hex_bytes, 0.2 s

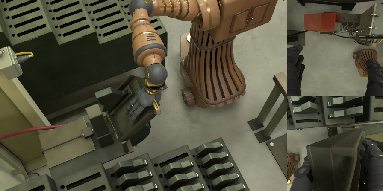R -70 1453 620, -23 95 -21, -89 -29 -35, 97, tips 0 -53 153, 23 65 151, 0 62 152, -23 64 151. L 1141 1404 1232, 7 98 -16, -92 1 -38, 126, tips 0 76 145, 23 -74 147, 0 -74 147, -23 -74 147. Camera 2698, -5 90 43, 100 5 0

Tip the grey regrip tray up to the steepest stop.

8007FF8008008007FF00080080080080080F7F48008427DA8008117F87F88027FC8008007FF000800800800800800800800800800800800800
